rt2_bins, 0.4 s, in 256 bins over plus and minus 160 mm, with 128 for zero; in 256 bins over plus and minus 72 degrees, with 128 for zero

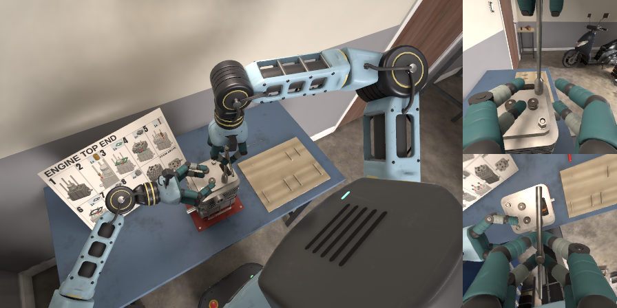R 391 -68 407, 0 0 -100, -34 -94 0, 0, tips 19 -7 131, 19 6 132, -19 7 132, -19 -7 132. L 401 -7 301, -14 -96 -26, -99 14 0, 40, tips 18 28 131, 19 -28 131, -19 -28 131, -19 28 131. Base. Camera 122 120 923, 43 -32 -84, -53 -85 6

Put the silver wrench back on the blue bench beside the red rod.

0 128 128 131 128 128 128 255 127 155 103 128 93 82 128 93 82 128 163 82 128 128 128 128 128 128 163 128 128 128 128 128 128 128 128 128 128 128 128 128 128 128
